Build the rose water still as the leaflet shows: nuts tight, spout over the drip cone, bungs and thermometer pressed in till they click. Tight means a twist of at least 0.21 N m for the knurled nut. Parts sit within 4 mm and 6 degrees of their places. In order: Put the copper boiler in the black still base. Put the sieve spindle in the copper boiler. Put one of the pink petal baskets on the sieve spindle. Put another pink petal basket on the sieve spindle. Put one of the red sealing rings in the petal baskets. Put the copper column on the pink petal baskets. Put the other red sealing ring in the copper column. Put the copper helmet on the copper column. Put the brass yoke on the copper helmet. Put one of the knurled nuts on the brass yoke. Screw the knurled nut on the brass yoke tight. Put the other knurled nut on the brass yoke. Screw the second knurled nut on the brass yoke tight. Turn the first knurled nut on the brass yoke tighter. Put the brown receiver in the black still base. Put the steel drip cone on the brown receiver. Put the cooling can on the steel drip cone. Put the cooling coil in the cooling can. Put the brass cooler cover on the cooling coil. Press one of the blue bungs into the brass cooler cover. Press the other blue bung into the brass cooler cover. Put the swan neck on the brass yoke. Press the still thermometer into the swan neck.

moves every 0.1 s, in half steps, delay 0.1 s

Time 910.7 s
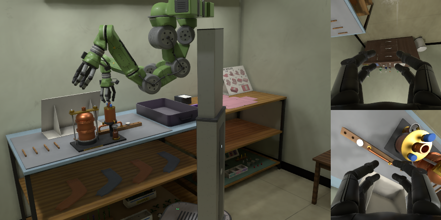C515 R402608725501600499472499404030t518477647i518523647m482522646r482477647e476560715 L402552571448582476542500409045t518531646i518469647m482469647r482531646e478561606

R496582528502394502500e502512508
R495596516502398502500e498516506
R494598508502412502500
R494584502500448502500
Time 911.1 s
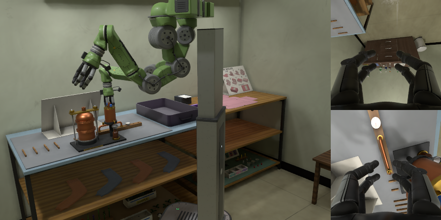C515 R401626731501600500542499409030t518477647i518523647m482523646r482477647e476562717 L403552571448582476542500409045t518531646i518469647m482469647r482531646e478561606

R498566498500480502500
R500534498
hold
hold
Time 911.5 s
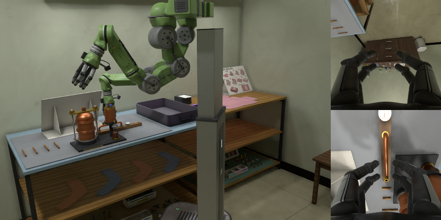C515 R400637731501600500556499417030t518477647i518523647m482523646r482477647e475564717 L402552571448582476542500409045t518531646i518469647m482469647r482531646e478561606

hold
R502500500500500502500
hold
hold
